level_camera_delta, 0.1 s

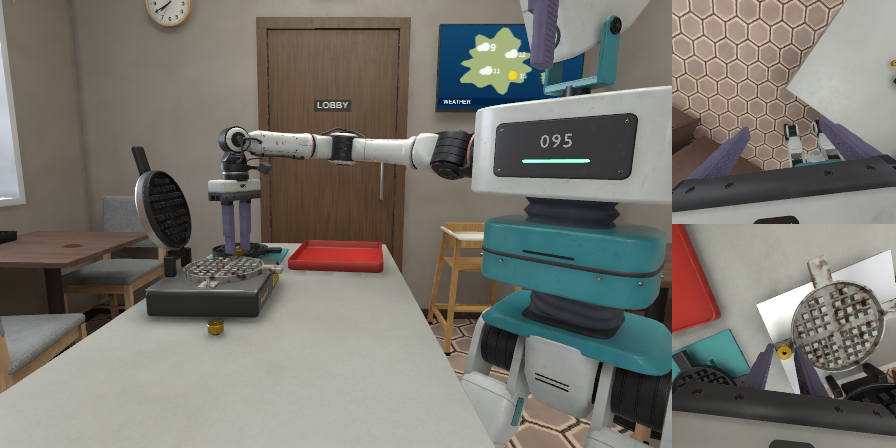R -241 198 898, 0 100 0, -51 0 -86, 38. L 222 -97 282, 0 100 0, -67 0 74, 128. Base. Camera 290, 0 15 99, 100 -1 0

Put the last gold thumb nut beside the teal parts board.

R500500500500549500500 L500500500 B500500500
